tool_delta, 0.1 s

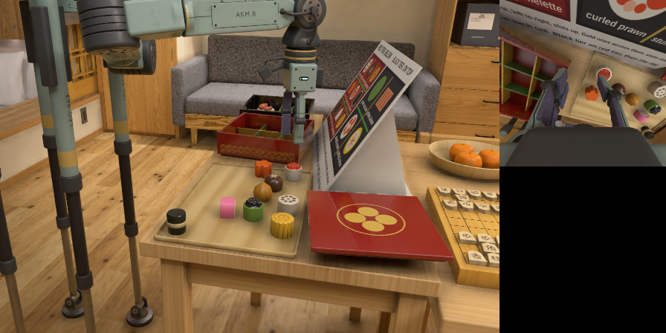R 103 280 918, 0 100 1, 14 1 -99, 51. Base. Camera 1133, 1 37 93, 100 -2 0

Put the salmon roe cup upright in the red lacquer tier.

R491540507499500515503
